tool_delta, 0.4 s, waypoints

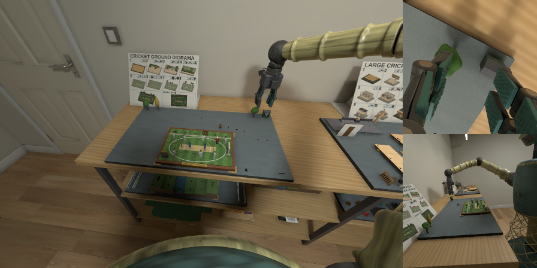R 318 403 692, -1 100 -1, 100 1 6, 50. Base. Head -7 42. Camera 513, 0 67 74, 100 0 0

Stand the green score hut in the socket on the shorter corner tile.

R520541519499501521500 B500500500 E500500
